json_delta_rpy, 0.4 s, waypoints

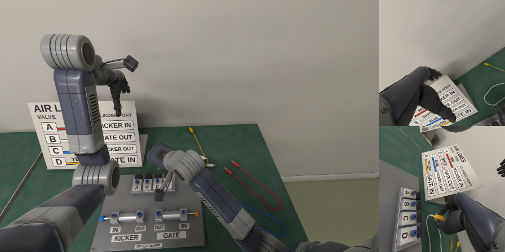R 452 92 118, 32 1 -95, 55 82 19, 3, tips 16 33 124, 16 58 126, 7 44 68, -10 41 61, -21 40 55. L 560 194 343, 0 0 -100, -100 0 0, 96, tips 15 12 123, 21 -106 124, 4 -106 125, -13 -107 122, -28 -104 102. Base. Camera 113 -3 695, 68 -3 -74, -5 -100 0

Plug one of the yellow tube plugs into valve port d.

{"right": {"position": {"x": -17.6, "y": -8.2, "z": 2.9}, "rotation": {"roll": -8.2, "pitch": -9.9, "yaw": 6.8}, "grip": 0.00, "thumb": {"thumb_x": -0.3, "thumb_y": 4.4, "thumb_z": -1.2}, "index": {"index_x": 0.8, "index_y": -5.1, "index_z": -2.0}, "middle": {"middle_x": 0.0, "middle_y": -0.1, "middle_z": -0.2}, "ring": {"ring_x": -0.1, "ring_y": 0.1, "ring_z": -0.1}, "little": {"little_x": 0.2, "little_y": 0.0, "little_z": -0.2}}, "left": {"position": {"x": 0.1, "y": 0.1, "z": -0.1}, "rotation": {"roll": 0.1, "pitch": -0.1, "yaw": 0.0}}, "base": {"forward": 0.1, "left": 0.2, "turn_left": 0.0}}
